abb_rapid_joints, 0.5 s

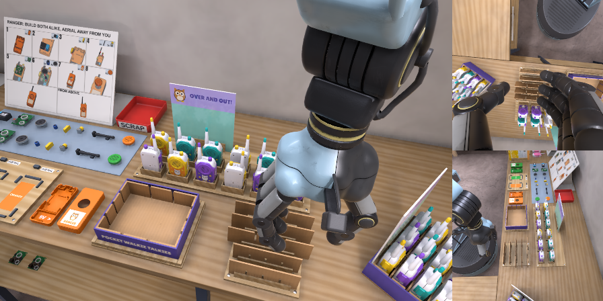R joints 25 25 20 117 -13 40 -117, 619 -85 266, 0 0 -100, -50 87 0, 57, tips 0 -48 176, 30 32 178, 0 32 178, -30 32 178. Torso joints 605. Camera 341 -167 650, 57 48 -67, 66 -75 3
MoveAbsJ [25.0,25.3,19.7,117.2,-13.4,39.6,-116.7], vmax, fine, tool0;
g_MoveTo 56.7;
Set_thumb [0.0,-48.0,175.8];
Set_index [30.3,32.0,178.0];
Set_middle [0.0,32.0,178.0];
Set_ring [-30.3,32.0,178.0];
Set_torso [605.0];

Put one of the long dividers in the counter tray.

MoveAbsJ [24.9,25.2,19.6,117.2,-13.4,39.6,-116.6], vmax, fine, tool0;
g_MoveTo 21.4;
Set_thumb [0.0,-25.9,175.9];
Set_index [30.3,16.4,178.2];
Set_middle [0.0,16.4,178.2];
Set_ring [-30.3,16.5,178.2];
